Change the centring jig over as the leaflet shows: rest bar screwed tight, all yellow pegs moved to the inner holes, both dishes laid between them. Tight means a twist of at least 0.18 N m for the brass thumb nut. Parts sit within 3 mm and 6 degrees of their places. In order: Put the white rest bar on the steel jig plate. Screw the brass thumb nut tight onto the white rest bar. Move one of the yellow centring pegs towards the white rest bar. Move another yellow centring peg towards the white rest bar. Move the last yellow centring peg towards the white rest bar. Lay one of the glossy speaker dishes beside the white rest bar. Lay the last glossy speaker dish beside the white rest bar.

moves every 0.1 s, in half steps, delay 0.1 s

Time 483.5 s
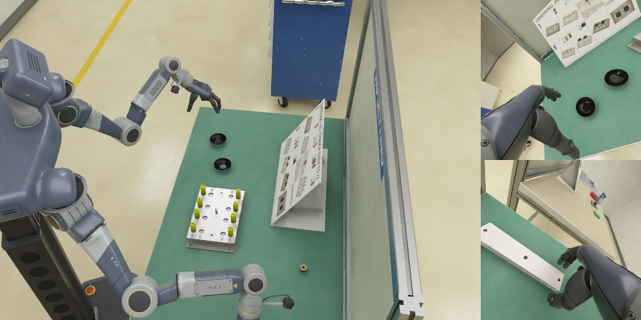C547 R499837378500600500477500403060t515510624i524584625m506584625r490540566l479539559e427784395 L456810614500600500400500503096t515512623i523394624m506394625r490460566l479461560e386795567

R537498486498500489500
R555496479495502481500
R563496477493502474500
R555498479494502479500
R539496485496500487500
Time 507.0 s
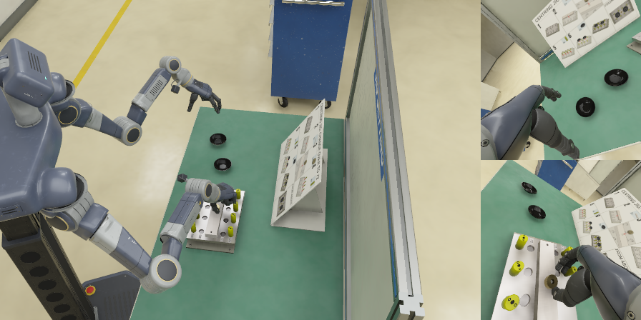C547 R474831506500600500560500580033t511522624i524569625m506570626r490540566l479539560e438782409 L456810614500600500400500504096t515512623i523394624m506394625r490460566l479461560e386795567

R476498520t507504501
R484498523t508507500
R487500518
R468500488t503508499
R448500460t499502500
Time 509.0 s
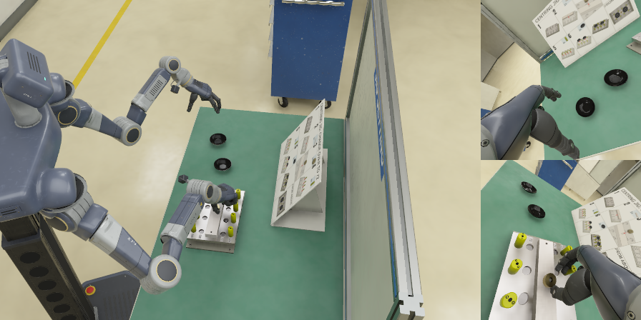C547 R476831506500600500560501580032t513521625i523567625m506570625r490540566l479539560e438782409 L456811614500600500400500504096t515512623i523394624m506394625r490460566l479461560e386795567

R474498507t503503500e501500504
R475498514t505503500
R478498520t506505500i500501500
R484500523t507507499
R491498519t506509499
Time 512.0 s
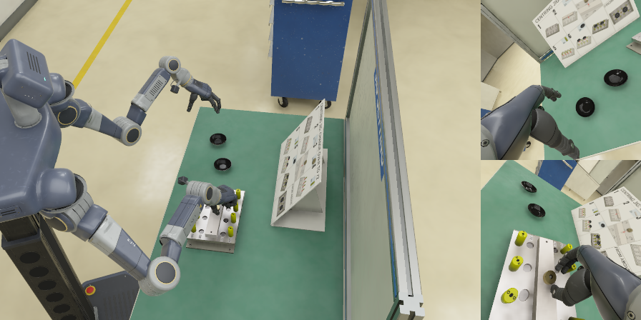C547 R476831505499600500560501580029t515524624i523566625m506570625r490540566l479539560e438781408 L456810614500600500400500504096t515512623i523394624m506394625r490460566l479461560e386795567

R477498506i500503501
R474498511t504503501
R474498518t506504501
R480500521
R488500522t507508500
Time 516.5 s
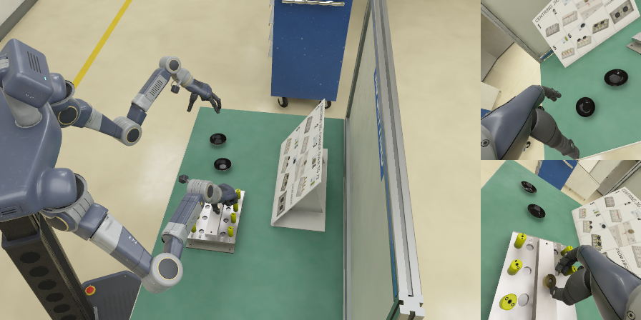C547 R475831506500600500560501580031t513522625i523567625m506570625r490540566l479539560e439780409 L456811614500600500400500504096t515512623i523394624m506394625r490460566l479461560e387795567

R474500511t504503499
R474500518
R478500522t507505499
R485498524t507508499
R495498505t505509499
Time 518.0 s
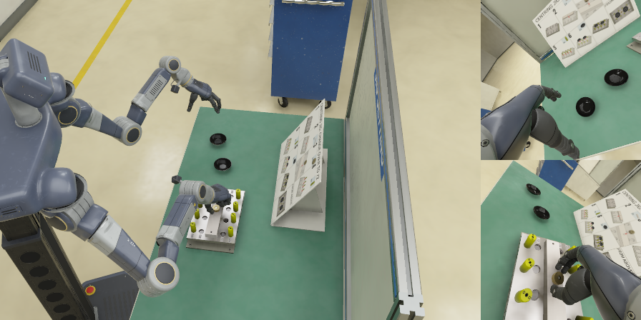C547 R469831505500600500560500580031t515524625i524570625m506570625r490540566l479539560e436783406 L456810614500600500400500504096t515512623i523394624m506394625r490460566l479461560e386795567

R465502500e492508499
R496500497m500494499
R516498493m500495499
R523500486m500495499
R533500477m499495499
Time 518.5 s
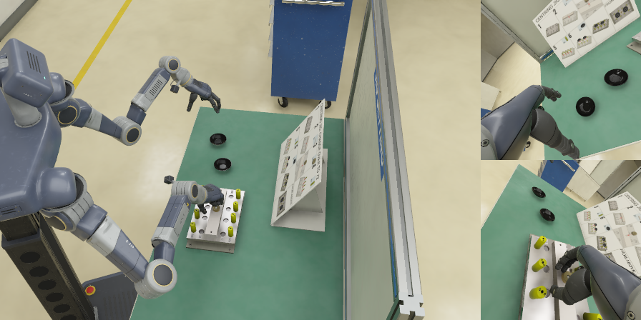C547 R465831505499600500560500580032t515524625i524570625m507572626r490540566l479539560e435784406 L455810614500600500400500504096t515512623i523394624m506394625r490460566l479461560e386795567

R534500470m499493498
R528500469m499491498
R520500471m499492498
R513500474i498493499m500498499
R509500481i497490499m500503501
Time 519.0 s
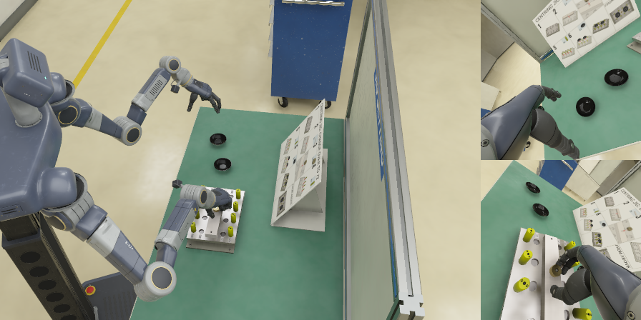C547 R472831500500600500560500580032t515524625i525577626m506565624r490540566l479539560e435782402 L456810614500600500400500504096t515512623i523394624m506394625r490460566l479461560e386795567

R517500519i498490499m500504501
R523498553i499492499e537486554
R508498544i500499500
R491498517i501502500m500501500
R479498504i501503500
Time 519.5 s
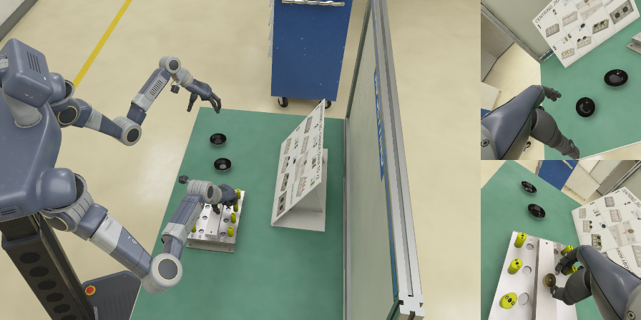C547 R476832506500600499560501580031t513522625i523567625m506569625r490540566l479539560e439780409 L456811614500600500400500504096t515512623i523394624m506394625r490460566l479461560e386795567

R474500507t503503499
R473500513t506502500
R474498520t508504500
R481498525t509506500
R484498519t508509499
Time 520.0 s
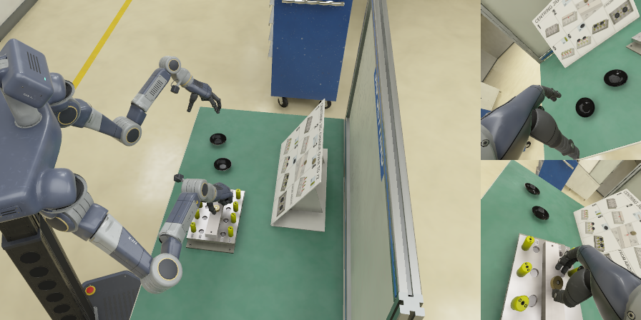C547 R471832508500600500560500580036t514518625i524569625m506570625r490540566l479539560e439782411 L456810614500600500400500504096t515512623i523394624m506394625r490460566l479461560e386795567

R468498488t504508499
R450500460t499502499e473512458
R470498466t497498500
R501498484t496497500
R518500493
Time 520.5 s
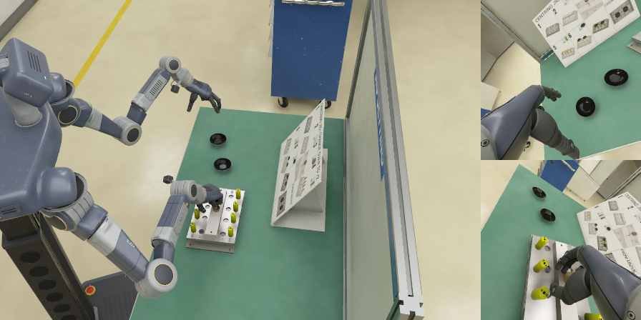C547 R463831505500600500560500580029t517526624i524569625m506571626r490540566l479539560e435784406 L456810614500600500400500504096t515512623i523394624m506394625r490460566l479461560e386795567

R525500488m500497499
R535500478
R540500469m498497499
R535500466
R522500469m498494499
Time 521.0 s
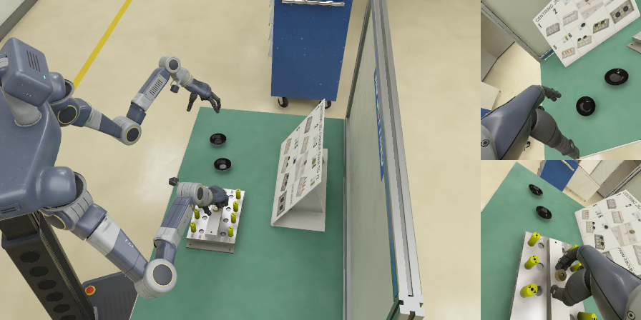C547 R470831502500600500560500580034t515524624i525573626m506572625r490540566l479539560e436781403 L456811615500600500400500504096t515512623i523394624m506394625r490460566l479461560e386795567

R513500474m500498500
R507500483i498491499m501501500
R515498519i498491499
R523498553i499491499m500501500
R510498545i500498500
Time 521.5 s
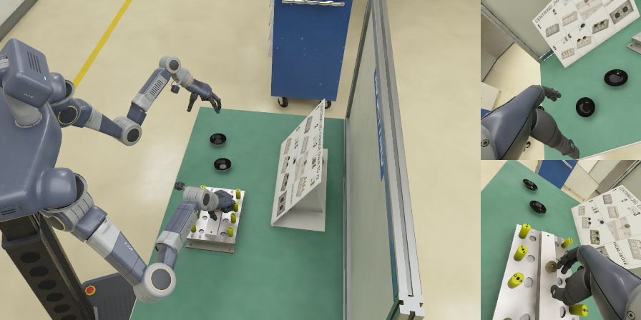C547 R475831502500600500560500580030t515524624i523568625m506569625r490540566l479539560e438780407 L456810614500600500400500504096t515512623i523394624m506394625r490460566l479461560e386795567

R491498517i501502500e508496512
R479498504t501502500
R474500507t503503500i500503500
R473498515t505503500
R474498522t508503500
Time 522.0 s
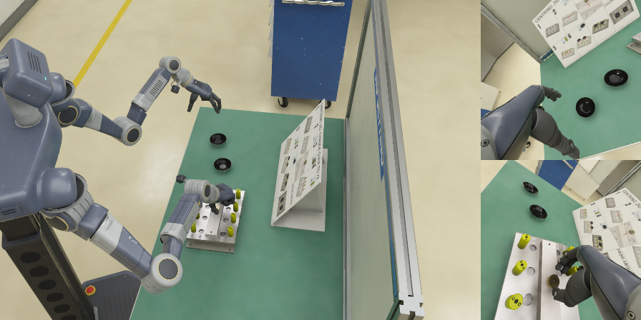C547 R474832506500600500560500580032t510522624i524569625m506569625r490540566l479539560e439780409 L456810614500600500400500504096t515512623i523394624m506394625r490460566l479461560e386795567

R482498523t509506500
R491498519t508509500
R500498488t503507500
R504498458t499502500
R501498464t496498500
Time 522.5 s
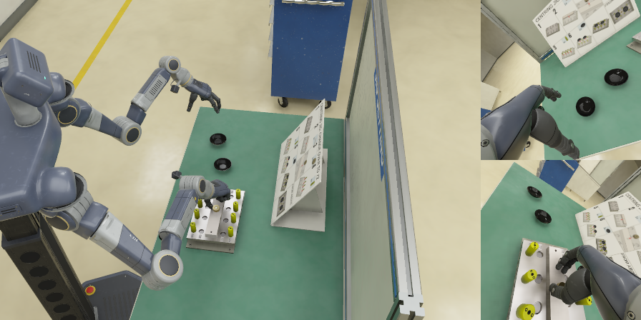C547 R470831508500600500560500580028t521527624i523570625m506569625r490540566l479539560e438782408 L456811615500600500400500504096t515512623i523394624m506394625r490460566l479461560e386795567

Rt494497500
hold
hold
hold
R498498498
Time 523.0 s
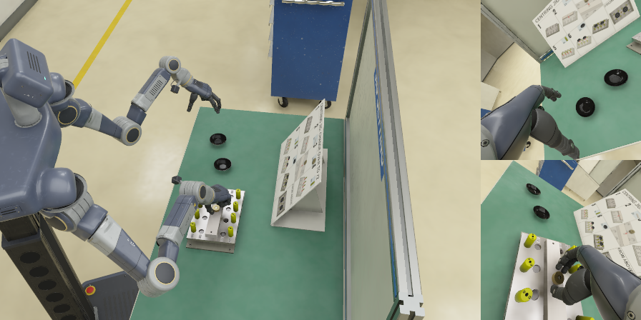C547 R471831505500600500560500580031t515524624i523570625m506569625r490540566l479539560e437782407 L456810614500600500400500504096t515512623i523394624m506394625r490460566l479461560e386795567

Rt500505500i500496500m500496500
R499498496
Rt500505500i500496500m500496500
Rt500505500i500496500m500496500
Rt499500500i500496500m500496500
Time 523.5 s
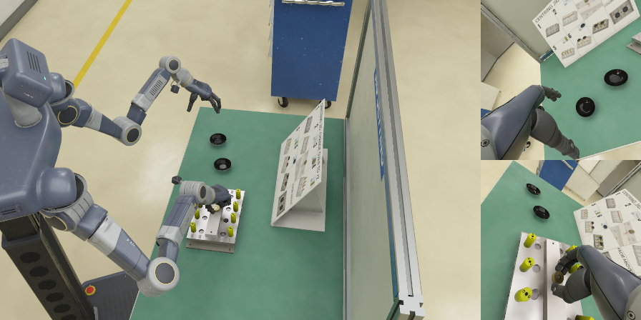C547 R471831505500600500560500580022t515529625i523565625m506565625r490540566l479539560e437782407 L456810614500600500400500504096t515512623i523394624m506394625r490460566l479461560e386795567

Rt500499500i500496500m500501500
Rt501510497i500497499m500497498r500500499l500500499
R498500498t502522493i499493497m500492496r500500497l501500497
Rt502525491i498491496m500490496
Rt501519494i499492498m500492498r500500497l501501497
R500498500500512500500r500500497l501500497
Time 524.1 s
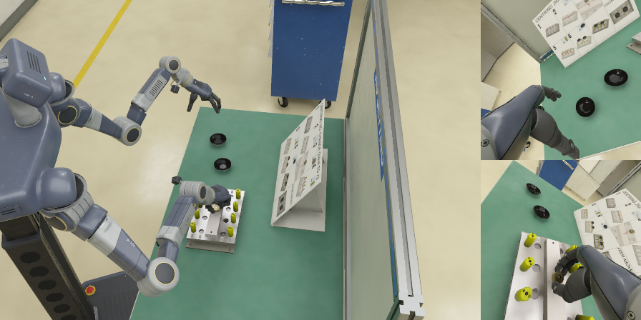C547 R471831504500600500560500580018t516531624i523564625m506564624r490540563l479539557e437782407 L456810614500600500400500504096t515512623i523394624m506394625r490460566l479461560e386795567

R498498500500534500500i499491498m500492497e495516517
R498498500500550500500t501520493i498491497m500491496r500500497l500500498
R498498500500554500500t503522493i498490497m499490496l500500498
R500498498500554498500t506522492r500501497l500500498
R500498498498554498500t508525491i498490497m499487495l500501498e500518545
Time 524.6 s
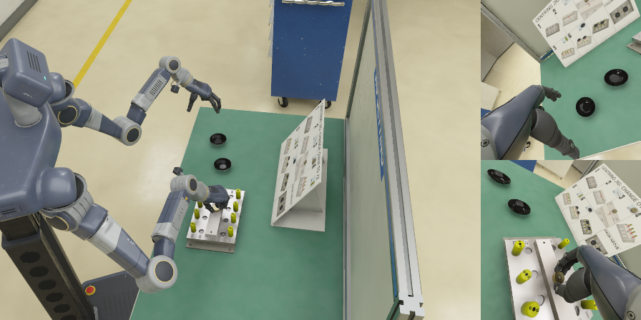C547 R470831505499600500586500552017t511531624i524562625m506564625r490540559l479539554e435787412 L456810614500600500400500504096t515512623i523394624m506394625r490460566l479461560e386795567

R500498498498556500500t510526490
R500498498500556500500i498490496r499501498l500501499
R498498498500542500500t511525490m499487494l500501499
R499498496500520500500
Rt514525490m499486494r500502499l500501499
